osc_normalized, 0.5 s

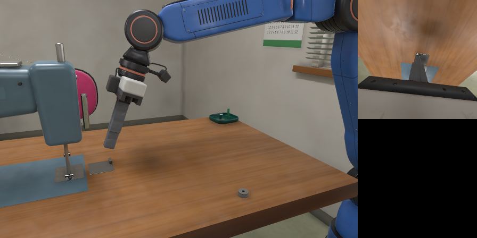R 470 703 52, 0 34 -94, -100 0 0, 0. Camera -123 774 299, 88 -37 -30, -39 -92 2

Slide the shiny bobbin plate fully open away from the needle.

[-0.001, 0.103, -0.169, 0.000, 0.000, 0.000, 1.00]
